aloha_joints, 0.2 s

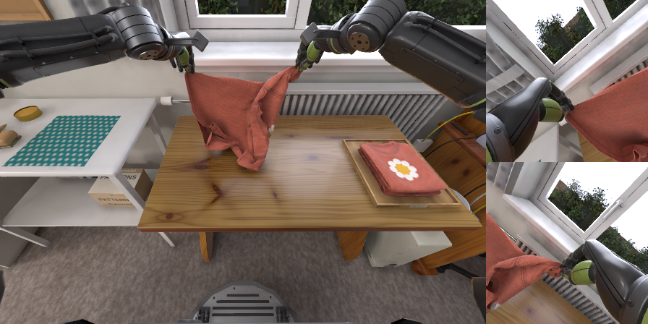R joints 101 43 -83 91 60 -55 44, 651 -166 294, 41 10 -91, 88 21 42, 0, tips 16 42 125, 22 53 127, 4 46 124, -13 47 122, -28 49 109. L joints 115 37 -106 91 55 -52 66, 659 152 281, 42 -3 -91, -90 8 -42, 0, tips 12 -50 122, 21 -46 124, 4 -53 126, -13 -47 121, -28 -49 109. Torso joints 287. Base. Head 0 49. Camera 101 0 513, 66 0 -75, 0 -100 0
[2.009, 0.653, -1.854, 1.591, 0.968, -0.902, 1.150, 0.00, 0.012, -0.050, 0.122, 0.021, -0.046, 0.124, 0.004, -0.053, 0.126, -0.013, -0.047, 0.121, -0.028, -0.049, 0.109, 1.760, 0.757, -1.444, 1.583, 1.040, -0.955, 0.762, 0.00, 0.016, 0.042, 0.125, 0.022, 0.053, 0.127, 0.004, 0.046, 0.124, -0.013, 0.047, 0.122, -0.028, 0.049, 0.109, 0.287, 0.000, 0.000, 0.000, -0.002, 0.851]

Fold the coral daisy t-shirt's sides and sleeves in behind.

[2.084, 0.686, -1.835, 1.648, 0.974, -0.952, 1.167, 0.00, 0.021, -0.083, 0.100, 0.019, -0.028, 0.113, 0.005, -0.038, 0.119, -0.013, -0.047, 0.122, -0.028, -0.049, 0.109, 1.831, 0.757, -1.419, 1.621, 1.009, -1.021, 0.831, 0.00, 0.021, 0.084, 0.099, 0.018, 0.025, 0.112, 0.005, 0.036, 0.118, -0.013, 0.047, 0.122, -0.028, 0.049, 0.109, 0.286, 0.000, 0.000, 0.000, -0.002, 0.851]
